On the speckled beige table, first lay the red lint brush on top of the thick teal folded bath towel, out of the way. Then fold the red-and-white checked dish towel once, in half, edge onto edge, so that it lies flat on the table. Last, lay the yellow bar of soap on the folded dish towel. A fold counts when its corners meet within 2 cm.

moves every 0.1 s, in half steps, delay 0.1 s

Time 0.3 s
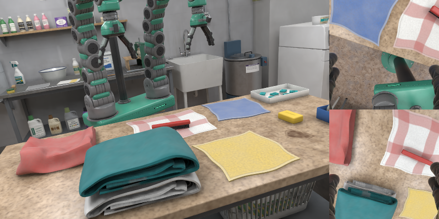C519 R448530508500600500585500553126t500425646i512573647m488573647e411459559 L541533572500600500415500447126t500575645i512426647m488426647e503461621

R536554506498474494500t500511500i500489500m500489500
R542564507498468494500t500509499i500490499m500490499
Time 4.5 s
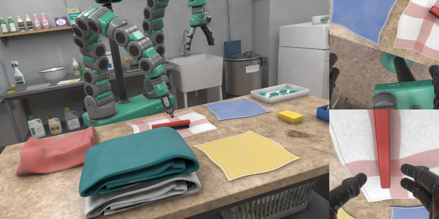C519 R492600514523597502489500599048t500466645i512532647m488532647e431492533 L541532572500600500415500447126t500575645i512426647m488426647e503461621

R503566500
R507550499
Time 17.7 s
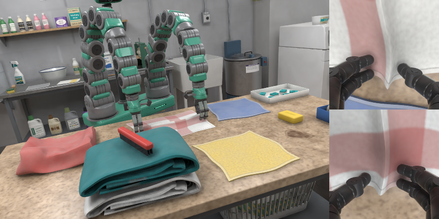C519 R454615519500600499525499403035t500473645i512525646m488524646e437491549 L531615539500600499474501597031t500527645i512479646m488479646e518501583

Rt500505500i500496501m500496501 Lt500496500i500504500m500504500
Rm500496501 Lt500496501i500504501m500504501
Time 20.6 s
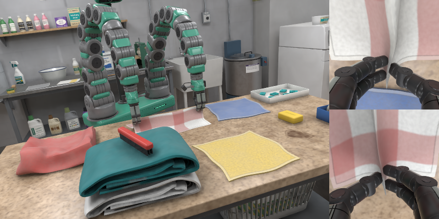C519 R453604523501600498525498403000t500490645i512506646m488506646e433485556 L530604543501600498474502597000t500514644i512498645m488497645e516495590

R490424526 L494422528
R490422526 L495420525
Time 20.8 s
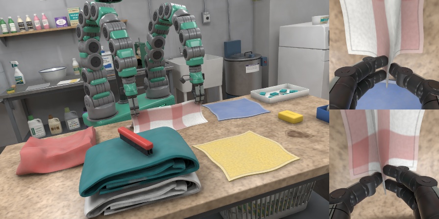C519 R452595526501600498525498403000t500491645i512506646m488506646e429481563 L530595546501600498474502597000t500514644i512498645m488497645e515490595

R492426519 L497426521
R501450494 L503450495
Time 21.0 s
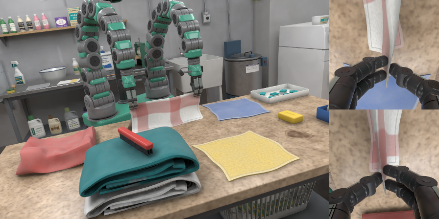C519 R451585529501600498525497403000t500491645i512506646m488506646e424475572 L529585550501600498474502597000t500514644i512498645m488497645e513483603

R507478468 L512476467
R512510451 L515508452
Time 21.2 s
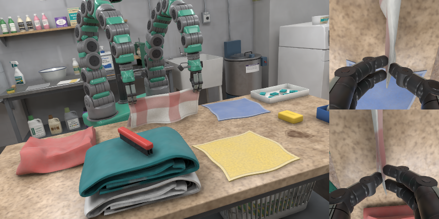C519 R452582526500600498525498403000t500491645i512506646m488506646e424474570 L530582546500600499474501597000t500514644i512498645m488497645e513482600

R513534443 L517532445
R514544442 L517542442
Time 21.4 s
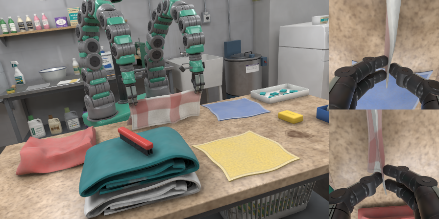C519 R453584521500600499525499403000t500491645i512506646m488506646e426475567 L531584542500600499474501597000t500514644i512498645m488497645e513484597

R514542442 L517544442
R513546443 L517546445
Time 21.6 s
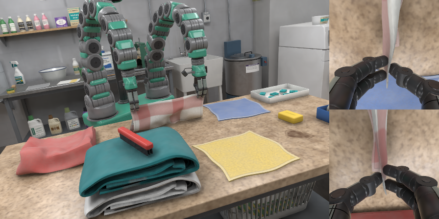C519 R454589515500600499525499403000t500491645i512506646m488506646e429477559 L533589536500600500474500597000t500514644i512498645m488497645e515488591

R512546446 L517544445
R510544450 L515542449
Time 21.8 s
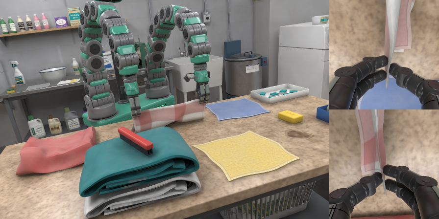C519 R456595508500600499525499403000t500491645i512506646m488506646e433482549 L535595528500600500474500597000t500514644i512498645m488497645e517495581

R510540455 L514540454
R510538458 L514538457
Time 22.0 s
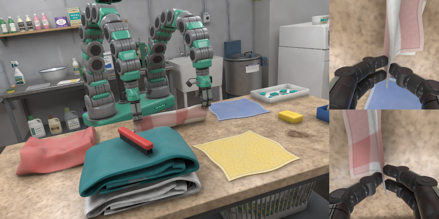C519 R458599503500600499525499403000t500491645i512506646m488506646e435485543 L536600523500600500474500597000t500514644i512498645m488497645e517499576

R510540458 L514538460
R508540460 L512536461
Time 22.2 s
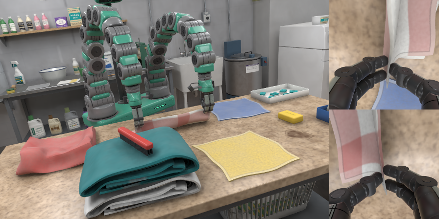C519 R459604498500600499525499403000t500491645i512506646m488506646e438489538 L537604519500600500474500597000t500514644i512498645m488497645e518503571

R508538460 L512540461
R508540460 L514540460
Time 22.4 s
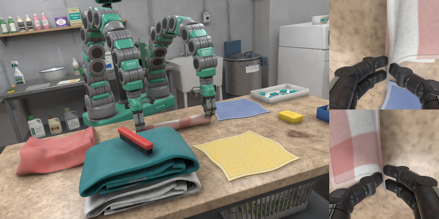C519 R460608494500600499525499403000t500491645i512506646m488506646e439492533 L538608515500600500474500597000t500514644i512498645m488497645e519508567

R509538464 L513534463
R505522478 L508522478
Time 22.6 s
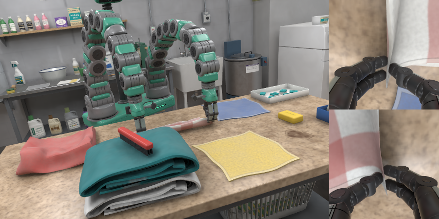C519 R461612490500600499525499403000t500491645i512506646m488506646e441495528 L539612511500600500474500597000t500514644i512498645m488497645e519512563

R499508493 L504510492
hold
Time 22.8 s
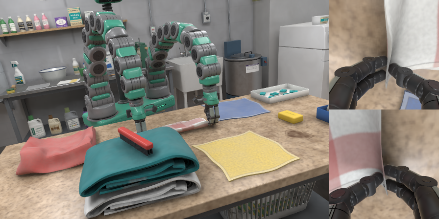C519 R461613489500600499525499403000t500491645i512506646m488506646e441496527 L540613510500600500474500597000t500514644i512498645m488497645e519513562

hold
L503498500
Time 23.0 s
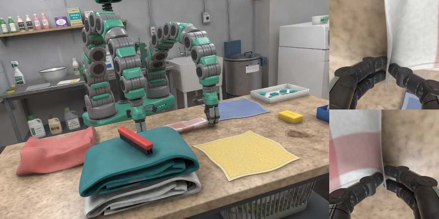C519 R461613489500600498525498403000t500491645i512506646m488506646e441496527 L540613510500600499474501597000t500514644i512498645m488497645e519513562

hold
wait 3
R497502497t500519490i500486493m500487494 L503500497t500482492i500513493m500512494
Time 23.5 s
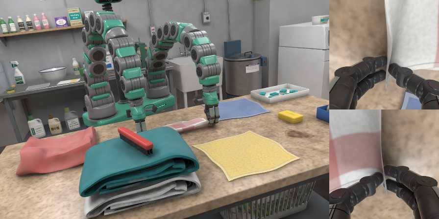C519 R461613489500600498525498403000t500491645i512506646m488506646e441496528 L540613510500600499474501597000t500514644i512498645m488497645e519513562

R501502494t500506496i500499497m500499498 L503500495t500494497i500499498m500499499
R501502492t500488500i500515500m500515501 L505498491t500508501i500482501m500482501
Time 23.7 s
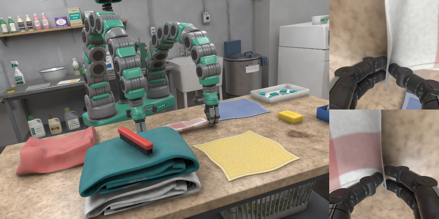C519 R462613488500600498525498403000t500491645i512507646m488507646e441496527 L540613509500600499474501597000t500514644i512497646m488496645e519514562

R501500486t500480501i500519501m500520501 L507498486t500515501i500480501m500477501
R503500482t500479501i500521501m500521501 L506498482t500517502i500477501m500477501
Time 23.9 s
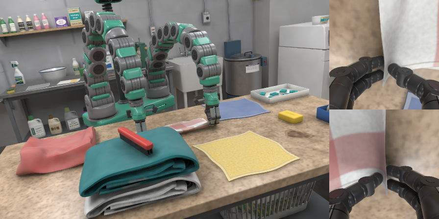C519 R462613487500600498525498403018t500482645i512517646m488517646e441496526 L540613508500600499474501597017t500520644i512486646m488485646e519514561

R505500481t500488501i500512501m500512501 L506498479t500510501m500487501
R506500479t500496500i500505500m500505500 L505500481i500492500
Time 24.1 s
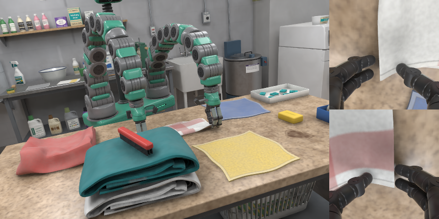C519 R462613485500600499525499403039t500471645i512527647m488527647e442497524 L541613506500600499474501597038t500529645i512475646m488473646e519515559

R506500479 L503502482
R505502481 L505502481
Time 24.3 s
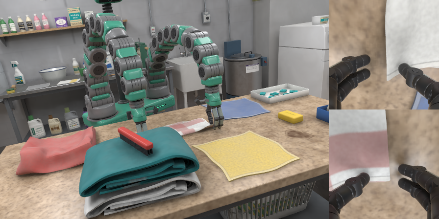C519 R463613483500600499525499403041t500470646i512528647m488528647e442497523 L541613504500600499474501597040t500529645i512472646m488472647e519516558

R505502481 L506502479
R505504481 L508504481
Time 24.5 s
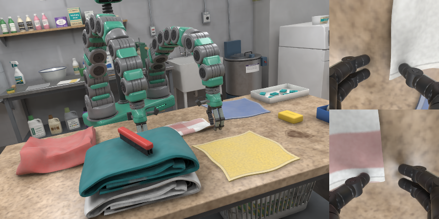C519 R463613481500600499525499403041t500471646i512528647m488528647e442498522 L542613502500600499474501597040t500530645i512472646m488472647e519518557

R504506483 L504506483
R502508490 L502508490
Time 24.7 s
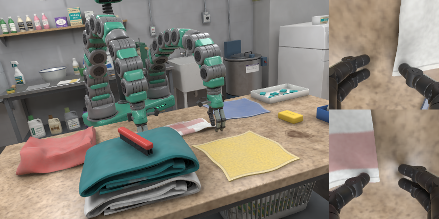C519 R464614479500600499525499403041t500471646i512528647m488528647e443499519 L543614500500600499474501597040t500530645i512472646m488472647e519520554

R501508494 L501508494
R500506497 L500506497
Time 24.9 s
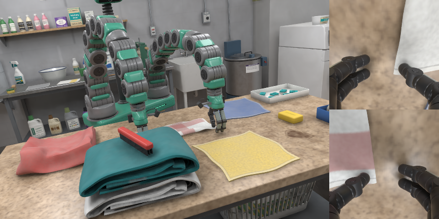C519 R464615478500600498525499403041t500471646i512528647m488528647e443500519 L543615499500600499474501597041t500530645i512472646m488472647e519521553

hold
Lt500499500
hold
R500496500t500501500 L500496500t500502500i500497500m500497500
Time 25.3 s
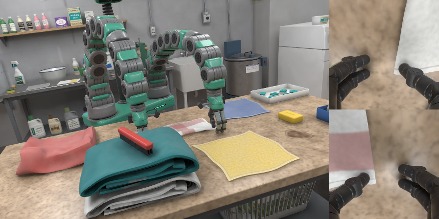C519 R464615478500600499525499403041t500470645i512528647m488528647e443500519 L543615499500600499474501597041t500530645i512472646m488472647e519521553

R500472500 L502472499t500509500i500491500m500491500
R498444501 L504444499t500515500i500486500m500486500
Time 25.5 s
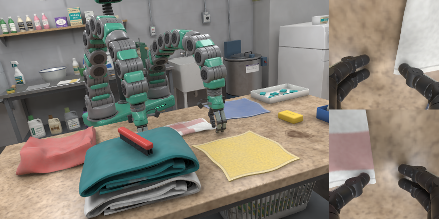C519 R464612478500600498525498403040t500471645i512528647m488528647e443499520 L543612499500600499474501597046t500532645i512469646m488469647e519520554

R489420506 L515428503502504499500t500517500i500483500m500483500
R479410509 L529424504503508497500
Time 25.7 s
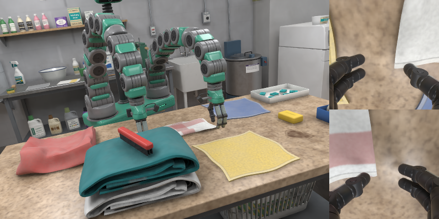C519 R464606478500600498525498403040t500471645i512528647m488528647e442496521 L544606499501600499475501597061t500540646i512462646m488462647e519518554

R463410515 L538436505502518496500
R448416522 L544454506501530492500
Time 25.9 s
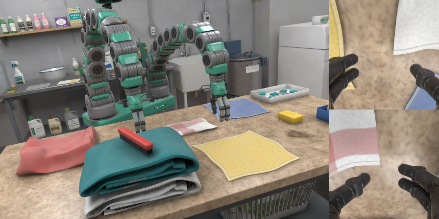C519 R459594480501600498525498403040t500471645i512528647m488528647e435487528 L549597499502600499481501598078t500548646i512453646m488453647e520514556

R439422527 L550468508501534489500
R435424531 L559472508501534489500
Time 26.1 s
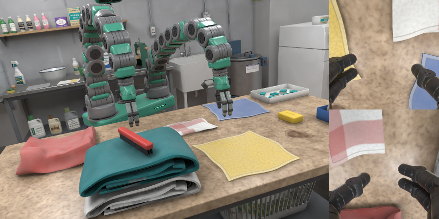C519 R453585483501600497525497403040t500471645i512528647m488528647e429481533 L554593500506600499494501600079t500549645i512453646m488453647e522513556

R435428531 L564478509501534489500
R436428529 L564482509500534490500
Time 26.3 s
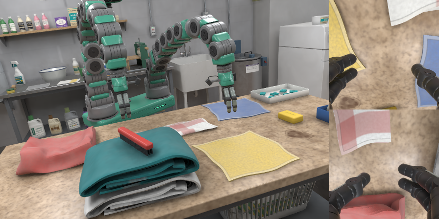C519 R446577486501600497525497403040t500471645i512528647m488528647e422476539 L561590501510600499508501600079t500549645i512453646m488453647e524513557

R442440524 L564488509500534490500
R454450520 L564490509497534490500
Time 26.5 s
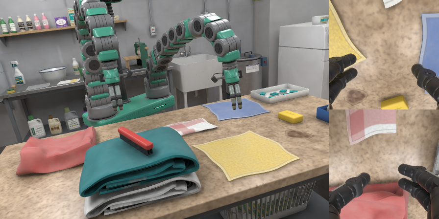C519 R439570489501600497525497403040t500471645i512528647m488528647e417472543 L568589502513599497521500598079t500549645i512453646m488453647e528513558

R473472512 L566494511495532488500
L567496512494532489500
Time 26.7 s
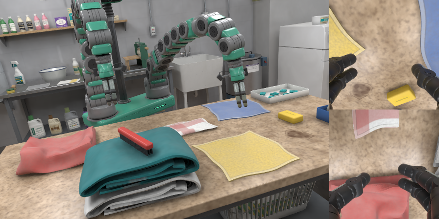C519 R436566490501600498525498403040t500471645i512528647m488528647e414471546 L576588503516598494533501595079t500549645i512453646m488453647e531512561

L567498512495534491500
L569500511495534491500
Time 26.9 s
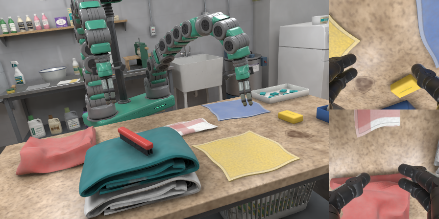C519 R436566490500600498525498403040t500471645i512528647m488528647e414471545 L583588504518598490545501589079t500549645i512453646m488453647e535512563

L567504509494534489500
L569506511494532489500
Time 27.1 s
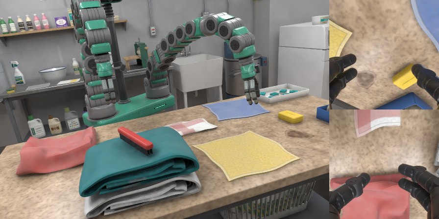C519 R436566490500600498525498403040t500471645i512528647m488528647e414471545 L591588506520597486556501583079t500549645i512453646m488453647e539513566

L567506509494532489500
L567510512492534491500
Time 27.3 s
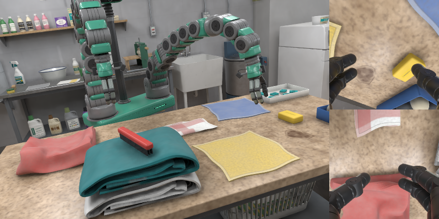C519 R436566490500600498525498403040t500471645i512528647m488528647e414471545 L598589506521596481566500575079t500549645i512453646m488453647e544514568

L567514512491534492500
L567516512489534493500
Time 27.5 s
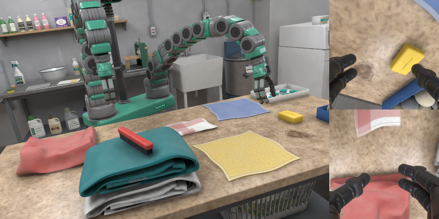C519 R436566490500600498525498403040t500471645i512528647m488528647e414471545 L606590508521595475575500566079t500549645i512453646m488453647e549516572

L564520509491534495500
L566522511491532495500
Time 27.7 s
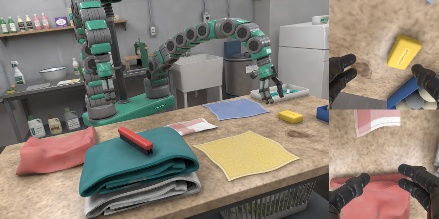C519 R436566490500600498525498403040t500471645i512528647m488528647e414471545 L613592509519593470583501555079t500549645i512453646m488453647e555519574

L564522512489532493500
L557522510491530492500e544544518
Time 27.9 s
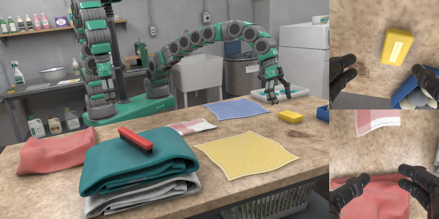C519 R436566490500600498525498403040t500471645i512528647m488528647e414471545 L618594509517592466588501548079t500549645i512453646m488453647e559522575

L535514505493518495500
hold
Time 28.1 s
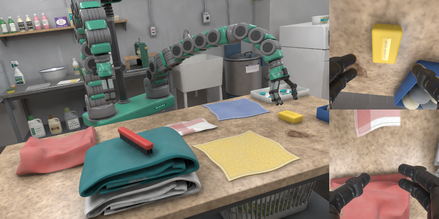C519 R436566490500600498525498403040t500471645i512528647m488528647e414471545 L625597510516591461593500538079t500549645i512453646m488453647e565528578

hold
L498500501
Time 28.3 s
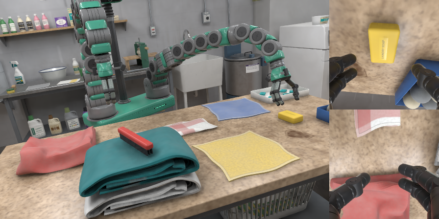C519 R436566490500600498525498403040t500471645i512528647m488528647e414471545 L624596510516590460593500537079t500549645i512453646m488453647e565528578

hold
hold
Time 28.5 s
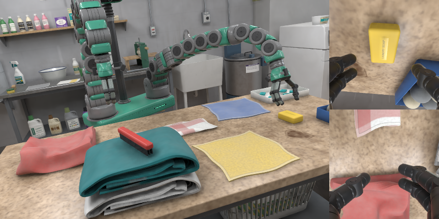C519 R436566490500600498525498403040t500471645i512528647m488528647e414471545 L624597510516590460593500538079t500549645i512453646m488453647e565528578

L502526493
L506554485
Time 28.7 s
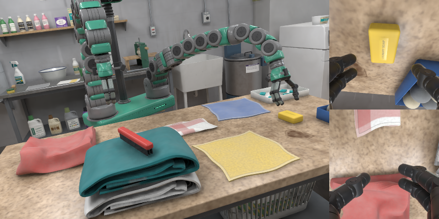C519 R436566490500600498525498403040t500471645i512528647m488528647e414471545 L625599510516590460593500538079t500549645i512453646m488453647e565529577

L506564482
L506562485
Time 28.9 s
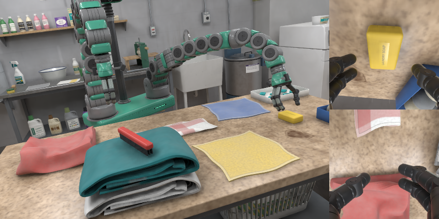C519 R436566490500600498525498403040t500471645i512528647m488528647e414471545 L625606508516591461593500537079t500549645i512453646m488453647e566534575

L505552488
L504538492500500500500
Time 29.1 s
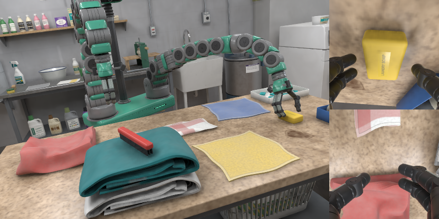C519 R436566490500600498525498403040t500471645i512528647m488528647e414471545 L626612506516591461593500538079t500549645i512453646m488453647e567539574

L502520496
hold
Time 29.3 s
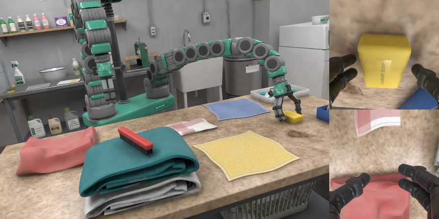C519 R436566490500600498525498403040t500471645i512528647m488528647e414471545 L626614506515591461593500537079t500549645i512452646m488453647e567541573

hold
Lt500494500i500507501m500505500
Lt500488500i500512501m500511500
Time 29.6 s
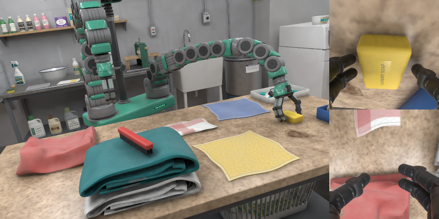C519 R436566490500600498525498403040t500471645i512528647m488528647e414471545 L626614506515591461593501537079t500549645i512452646m488453647e567541573

Lt500488500i500513501m500512500
Lt500489500i500512500m500512500
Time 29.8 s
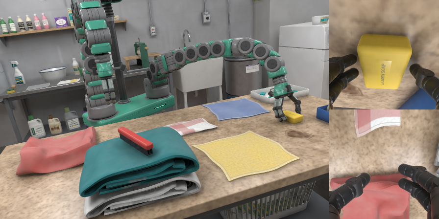C519 R436566490500600498525498403040t500471645i512528647m488528647e414471545 L626614506515591461593501537066t500541646i512457647m488459647e567541573

Lt500496500i500512500m500505500
Lt500495500i500505500m500501500
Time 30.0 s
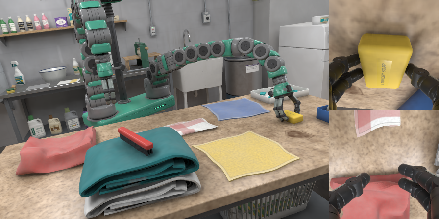C519 R436566490500600498525498403040t500471645i512528647m488528647e414471545 L626614506515591461593501537057t500536646i512461647m488464647e567541573

Lt500501500i500505500
Lt500496499i500503499m500503499
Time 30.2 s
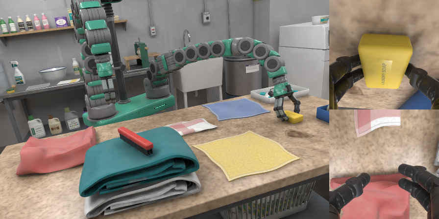C519 R436566490500600498525498403040t500471645i512528647m488528647e414471545 L626614506515591461593501537053t500535645i512465647m488465647e567541573

Lt500490498i500508499m500509499
Lt500483496i500512498m500513498
Lt500483496i500514498m500514498
Lt500483496m500515497
Li500515497
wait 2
L498472501
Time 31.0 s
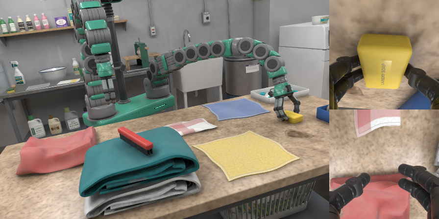C519 R436566490500600498525498403040t500471645i512528647m488528647e414471545 L626614506515591461593501538051t500533645i512466646m488466647e567541573

L491442502
R498500501 L467428501
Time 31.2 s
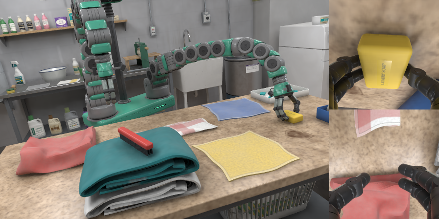C519 R436566490500600498525498403040t500471645i512528647m488528647e414471545 L626610506515591461593501538051t500533645i512466646m488466647e566537574

L443430500
L419448502e440422516
